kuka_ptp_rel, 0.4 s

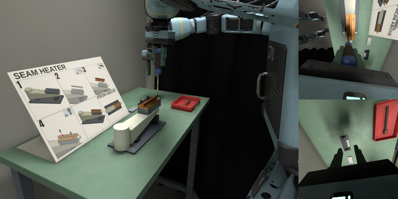R joints 100 36 -105 60 -81 80 -61, 578 -338 1010, 0 0 -100, -99 12 0, 36. L joints 110 -6 -100 64 -73 86 137, 462 -89 1113, 1 0 -100, 93 -36 1, 29. Torso joints 520. Base. Camera 206 681 1239, 34 -88 -33, -93 -36 1

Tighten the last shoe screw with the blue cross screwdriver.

R: PTP_REL {A1 -0.13, A2 -0.13, A3 0.01, A4 -0.28, A5 0.04, A6 0.00, A7 -0.15}
L: PTP_REL {A1 -0.58, A2 -0.10, A3 -0.89, A4 0.08, A5 -0.02, A6 -1.01, A7 2.77}
L: GRIP(0.2)
